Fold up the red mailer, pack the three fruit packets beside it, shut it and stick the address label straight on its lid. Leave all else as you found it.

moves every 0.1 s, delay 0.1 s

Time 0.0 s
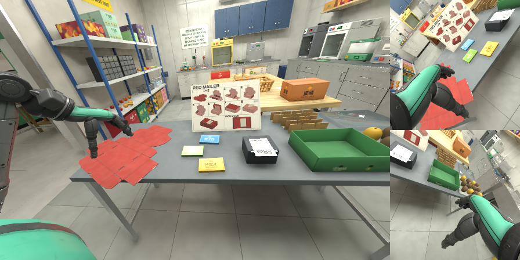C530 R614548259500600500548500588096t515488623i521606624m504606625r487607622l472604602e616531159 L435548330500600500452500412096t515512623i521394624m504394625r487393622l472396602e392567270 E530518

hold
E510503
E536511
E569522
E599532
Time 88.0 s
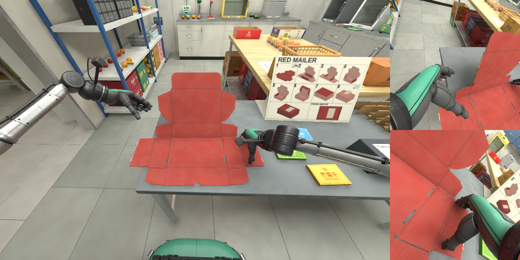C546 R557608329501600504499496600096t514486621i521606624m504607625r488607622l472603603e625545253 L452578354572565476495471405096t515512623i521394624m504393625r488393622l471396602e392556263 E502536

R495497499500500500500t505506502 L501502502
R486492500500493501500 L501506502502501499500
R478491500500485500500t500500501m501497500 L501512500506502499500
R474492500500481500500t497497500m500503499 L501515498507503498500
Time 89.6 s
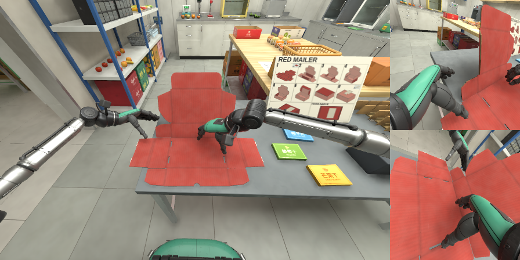C546 R520599328501600500421501562096t515488623i521606624m504606625r488607622l472603603e612544271 L454600353573567486478503403096t515512623i521394624m504393625r488393622l471396602e395568255 E502536

R494498500
L500500500
hold
hold
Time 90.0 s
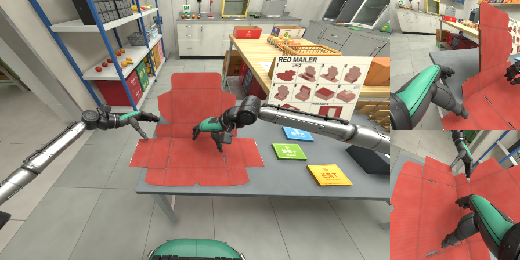C546 R516598328501600500415501553096t515488623i521606624m504606625r488607622l472603603e609544274 L454602353573567487476507403096t515512623i521394624m504393625r488393622l471396602e396570254 E502536

Ri499500500m500495500r500499500
Ri497500500m500475496r500481501l500495502
Ri495500500m501449478r501448487l502470505
Ri495499500m502446455r502439462l506442488
Ri497500500m502466459r502457447l506443460
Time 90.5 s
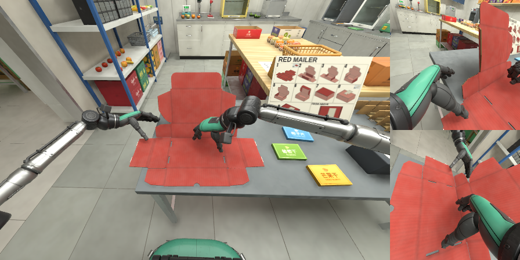C546 R516598328501600500415501553089t515488623i518606624m504578620r488583622l473593608e609544274 L454602353573567487476507403096t515512623i521394624m504393625r488393622l471396602e396570254 E502536

Rr501485459l504470453
Rm500497493r501498481
Rm500499494l500501491
Rr500500498l500500498 Ll500498500
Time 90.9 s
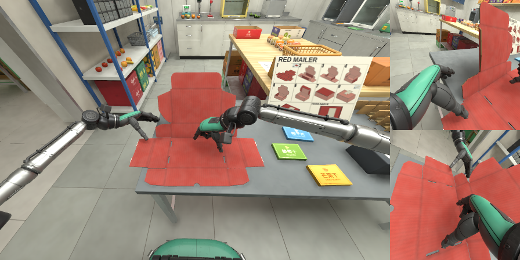C546 R516598328501600500415501553071t515488623i515605624m506544579r490540568l479538563e609544274 L454602353573567487476507403096t515512623i521394624m504393625r488393622l471396602e396570254 E502536

Rl500500498 Li499500500m500505500r500501500
Li497500500m500526496r500519501l500504502
Li495500500m501551478r501549489l503529507
Lm502554455r502562460l507560492
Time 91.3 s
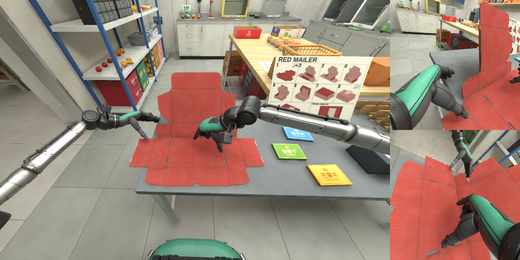C546 R516598328501600500415501553071t515488623i515605624m506543574r490540566l478539560e609544274 L454602353573567487476507403096t515512623i520394624m504402625r488398622l471395602e396570254 E502536

Li497500500m502534459r502543449l507560462
Lm501511476r502517461l504534455
Lm500503493r501502484
Lm500501494r500500497l500499489
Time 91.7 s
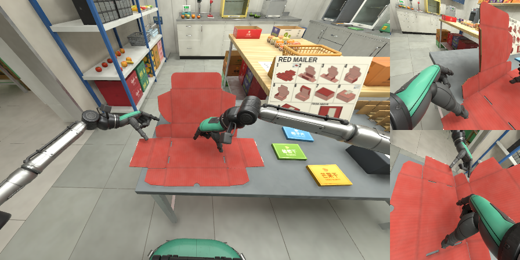C546 R516598328501600500415501553071t515488623i515605624m506543574r490540566l478539560e609544274 L454602353573567487476507403072t515512623i515395624m506456580r490460574l479463572e396570254 E502536

R500501500t500502501i500498501 L501500500t500498501i500506502r500500495l501500495
R499504500t500504501i500495501 L504498499t500493502i500512502
R497509499t500505501 L507497497t500488501i500515500
R498516499t500506502i500496501 L505498497t500487501i500511497
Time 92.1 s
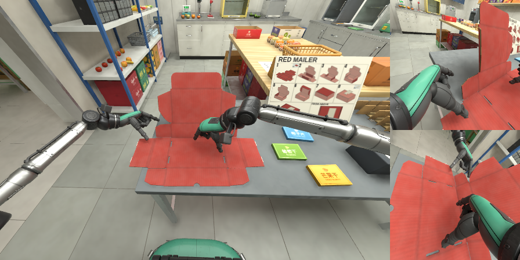C546 R516599328501600500415501553070t515489623i516603625m506543574r490540566l478539560e609544274 L454602353573567487476507403069t515511623i515398625m506457575r490460568l479461560e396570254 E502536

R500520500t500503500i499500500 Li500507494
R500519500 Li500504494
R500515500
R500508500 Lt500500497
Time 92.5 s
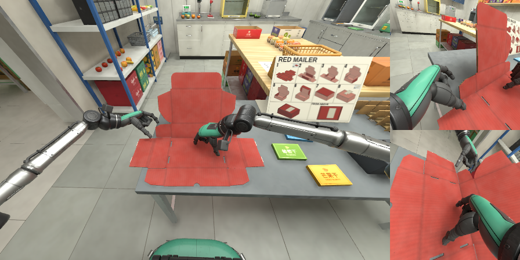C546 R515607328501600500415501553063t515494624i515599625m506543574r490540566l478539560e608547274 L456602353573567487476507403045t515496626i515415620m506457574r490460566l479461559e396570254 E502536

Lt500498496
Lt500497495
Ri501500500 Lt501496498i500502500
Lt500493502i500507499m500500498r500499498l500499499
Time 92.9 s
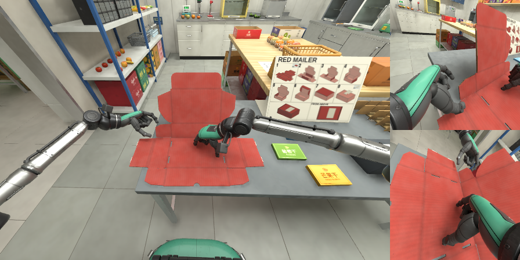C546 R515608328500600500415500553063t515493624i514600625m506543574r490540566l478539560e608548274 L456602353573567487476507403043t515494622i515415619m506457574r490460566l479461559e396570254 E502536

Rt500501501 Lt500500498i500499500m500499500r500499500l500499500
L500499500t499501496l500500501
L500498499m500500501r500500501
L500498498
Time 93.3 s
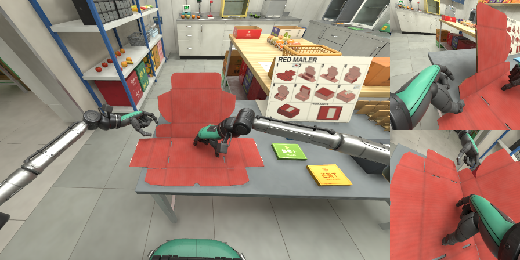C546 R515608328500600500415500553063t515493624i515600625m506543574r490540566l478539560e608548274 L456602353573567487476507403040t515491620i515416618m506456574r490459566l479461559e396570254 E502536

Rt499501500 L500499499t500500499
hold
Ri501500501
hold
R500505499
R500507499
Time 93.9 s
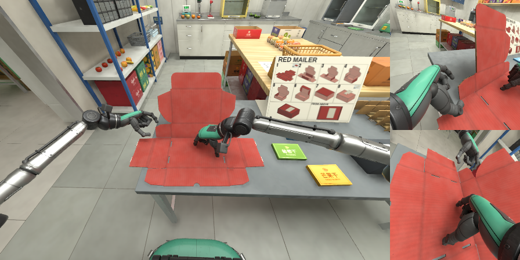C546 R515608328500600500415500553063t515493624i515600625m506543574r490540566l478539560e608548274 L456601352573567487476507403041t515492617i515414618m506457574r490460566l479461560e396570254 E502536

R500510499
R500513499
R501514499t500503501
R502514499498500499500
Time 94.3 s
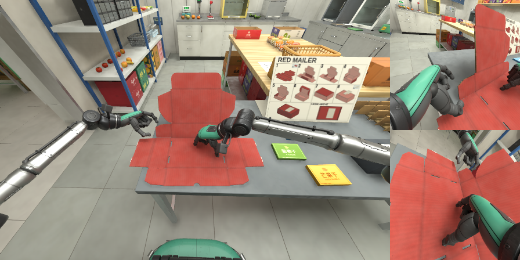C546 R515609329499600501415499553064t514492624i515598626m506543574r490540566l478539560e608549275 L456601352573567487476507403041t515492617i515414618m506457574r490460566l479461560e396570254 E502536

Rt500504501
Ri501502500
Rt500505501
R501515499t501504501i501503499 L513501501498505499500
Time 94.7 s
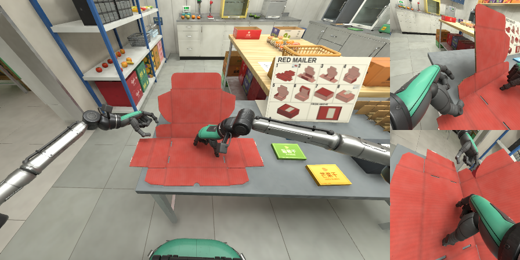C546 R515608329499600501415499553064t514492624i515598626m506543574r490540566l478539560e608549275 L456601352573567487476507403041t515492617i515414618m506457574r490460566l479461560e396570254 E502536

R501517499t501507502i501497501m500500499r500500499l500500499 L531501500496510498500
R502518499t501514503i501490502m500500497r500500497l501500497 L542502500494513497500
R502519499t501521503i501484502 L541502499494513497500e521503525
Rt501526503i501479502m500500497r500500497l501501497 L529500493497511498500
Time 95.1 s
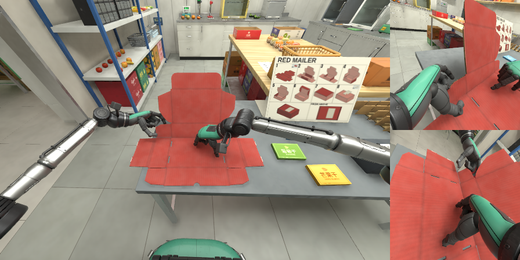C546 R514609329499600501415499553064t514491624i515597626m506543573r490540565l478539559e608549275 L467601352573564475465503406041t515492617i515414618m506457573r490460566l479461560e401572261 E502536

Rt501527503i501478502m500500497r500500497l501501497 L517502483501508500500
Rt501524503i501482502m500500497 L510503480505509500500
R504520498t502520503i502486502m500500497r500500497l500500498 L507506482508511499500i500501500
Rt502517503i502489502m500500497r500501497l500500498 L507508487506510498500
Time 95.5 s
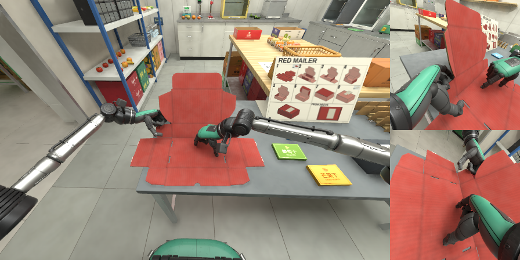C546 R515608330499600501415498553061t513493624i513595627m506543569r490540561l479540555e608549275 L473598348569565469453507412042t515492617i515413618m506457574r490459562l479461560e403571263 E502536

Rt502515502i502491501m500500497l500500498 L508510492503506498500
Rt502514502m500500497r500501497l500501498 L508510495500505499500i500502500r499500505
Rt502516502i502489502m500500497l500501498 L508510495500505499500r499500506
Rt502513502i502491502m500501498r500501498 L508510495500504499500
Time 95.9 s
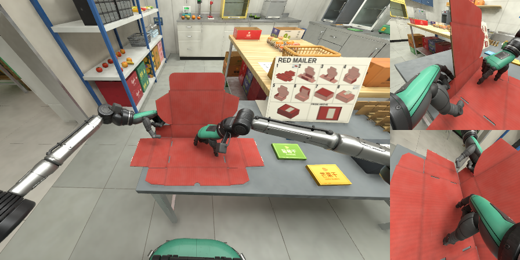C546 R515608330499600501415499553061t513494624i513596626m506544565r490541558l479540553e608549275 L472597346567568469446515417042t515492617i515414618m506457574r490460561l479461560e403572262 E502536

Rt502510502i502494502l500501499 L508510496499504499500r500500507
Rt502509502i502495501m500501499r500502499 L508510496499504499500r500500508
Rt502510502i502494501 L508510496500505499500r500500508
Rt502515502i502489502 L507510496500505499500i501502500r500500509
